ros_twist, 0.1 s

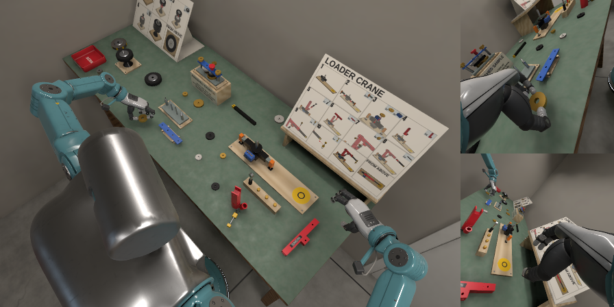R 508 -276 249, 18 37 -91, 40 82 41, 56, tips 15 11 124, 24 82 125, 6 82 126. L 335 573 33, -8 -12 -99, -82 58 0, 21, tips 17 -22 107, 17 -71 108, 6 -45 63. Base. Camera 78 -275 1043, 35 39 -85, 74 -68 0

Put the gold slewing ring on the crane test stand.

right_twist: {linear: {x: 0.000, y: 0.000, z: 0.000}, angular: {x: 0.00, y: 0.00, z: 0.00}}
right_gripper: {position: 0.056}
right_thumb: {thumb_x: 0.000, thumb_y: 0.000, thumb_z: 0.000}
right_index: {index_x: 0.000, index_y: 0.000, index_z: 0.000}
right_middle: {middle_x: 0.000, middle_y: 0.000, middle_z: 0.000}
left_twist: {linear: {x: 0.095, y: -0.152, z: 0.133}, angular: {x: -0.19, y: 0.12, z: -0.19}}
left_gripper: {position: 0.006}
left_thumb: {thumb_x: 0.000, thumb_y: 0.000, thumb_z: 0.000}
left_index: {index_x: 0.000, index_y: 0.000, index_z: 0.000}
left_middle: {middle_x: 0.000, middle_y: 0.000, middle_z: 0.000}
cmd_vel: {linear: {x: 0.000, y: 0.000}, angular: {z: 0.00}}
